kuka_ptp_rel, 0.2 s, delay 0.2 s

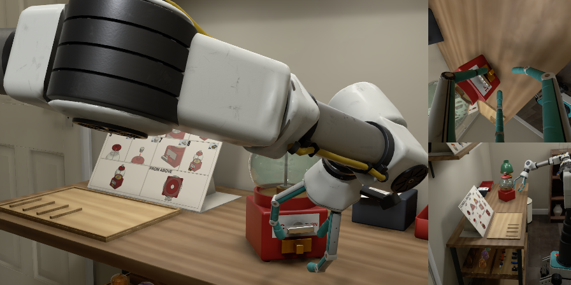R joints 60 92 -73 84 -48 58 -17, 530 -487 63, 38 49 -79, -93 22 -30, 68, tips 0 -40 200, 35 20 200, -36 21 200. Torso joints 279. Base. Camera -169 -898 359, 74 65 -15, 66 -75 0

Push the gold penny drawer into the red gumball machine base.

PTP_REL {A1 -0.13, A2 -0.93, A3 0.05, A4 -0.18, A5 -0.60, A6 -0.54, A7 0.59}
GRIP(31.7)
SET_thumb({thumb_x 0.0, thumb_y 7.9, thumb_z 0.0})
SET_index({index_x -6.6, index_y -3.7, index_z 0.1})
SET_middle({middle_x 6.6, middle_y -3.7, middle_z 0.1})
